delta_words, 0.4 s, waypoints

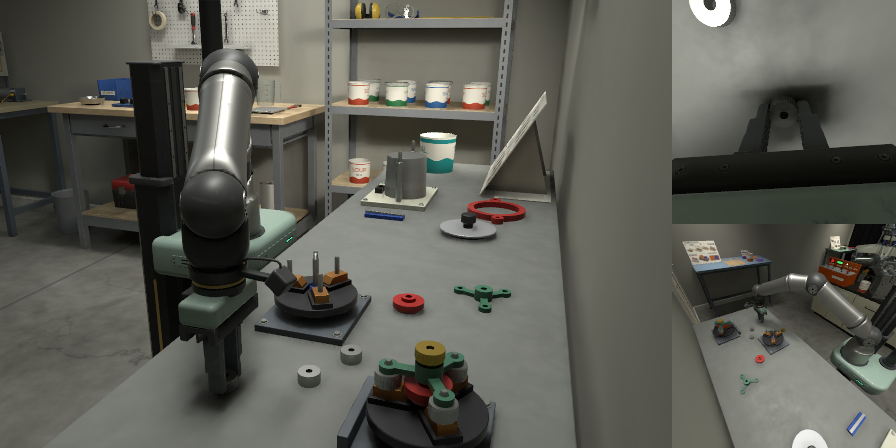R -138 404 635, 0 100 -1, -32 0 -95, 28. Base. Camera 1271, 0 30 95, 100 0 0

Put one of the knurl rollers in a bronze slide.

R right 8 up 39 away 25 cw 1 close 28 B500500500
